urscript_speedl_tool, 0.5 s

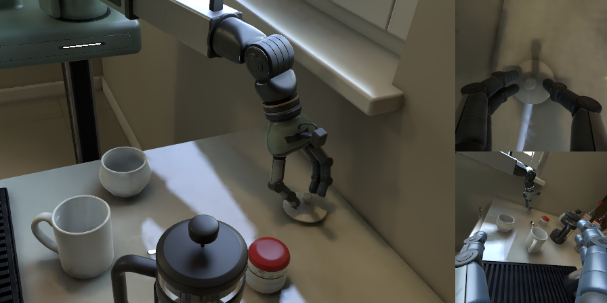R -388 328 507, 96 18 20, 26 -43 -87, 126, tips 0 -75 146, 12 74 147, -12 74 147. L 174 515 606, 36 90 -25, -81 17 -56, 33, tips 0 25 145, 12 -25 146, -12 -25 146. Camera 555, 4 58 81, 100 -7 0

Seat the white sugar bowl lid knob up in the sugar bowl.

speedl(in_tool([0.000, 0.000, 0.000, 0.00, 0.00, 0.00]), a=5) # right
rq_move(0) # right
set_thumb([0.000, 0.000, 0.000]) # right
set_index([0.000, 0.000, 0.000]) # right
set_middle([0.000, 0.000, 0.000]) # right
speedl(in_tool([-0.003, 0.001, 0.005, 0.00, 0.00, 0.00]), a=5) # left
rq_move(212) # left
set_thumb([0.000, -0.013, 0.002]) # left
set_index([0.000, 0.010, 0.001]) # left
set_middle([0.000, 0.010, 0.001]) # left
